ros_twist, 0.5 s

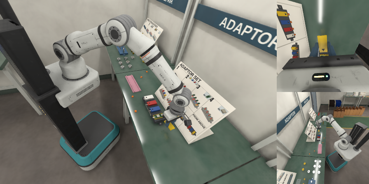R 171 -656 870, 0 0 -100, -89 47 0, 29. Base. Camera -263 -694 1480, 61 37 -70, 58 -81 7

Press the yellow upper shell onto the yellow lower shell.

twist: {linear: {x: 0.040, y: 0.103, z: 0.030}, angular: {x: 0.00, y: 0.00, z: 1.81}}
gripper: {position: 0.000}
cmd_vel: {linear: {x: 0.000, y: 0.000}, angular: {z: 0.000}}
